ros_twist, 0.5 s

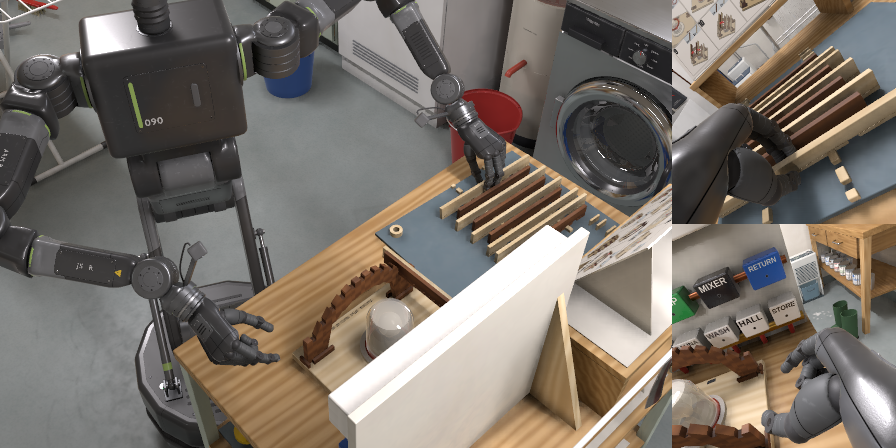R 555 77 1009, 4 82 -57, 100 -5 0, 30, tips 15 16 124, 15 78 126, 7 44 74, -10 40 66, -21 39 60. L 182 646 897, 24 10 -96, -89 -37 -26, 13, tips 15 -33 125, 23 -61 126, 7 -61 126, -10 -40 66, -21 -39 60. Base. Camera 1331 5 2107, -67 17 -72, 27 96 -2

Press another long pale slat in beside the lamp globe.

right_twist: {linear: {x: 0.000, y: 0.000, z: 0.000}, angular: {x: 0.00, y: 0.00, z: 0.00}}
right_gripper: {position: 0.030}
right_thumb: {thumb_x: 0.000, thumb_y: 0.000, thumb_z: 0.000}
right_index: {index_x: 0.000, index_y: 0.000, index_z: 0.000}
right_middle: {middle_x: 0.000, middle_y: 0.000, middle_z: 0.000}
right_ring: {ring_x: 0.000, ring_y: 0.000, ring_z: 0.000}
right_little: {little_x: 0.000, little_y: 0.000, little_z: 0.000}
left_twist: {linear: {x: -0.001, y: -0.001, z: -0.002}, angular: {x: 0.00, y: 0.00, z: -0.01}}
left_gripper: {position: 0.010}
left_thumb: {thumb_x: 0.000, thumb_y: -0.008, thumb_z: -0.002}
left_index: {index_x: 0.000, index_y: 0.003, index_z: 0.000}
left_middle: {middle_x: -0.002, middle_y: 0.002, middle_z: -0.001}
left_ring: {ring_x: 0.000, ring_y: 0.000, ring_z: 0.000}
left_little: {little_x: 0.000, little_y: 0.000, little_z: 0.000}
cmd_vel: {linear: {x: 0.000, y: 0.000}, angular: {z: 0.000}}
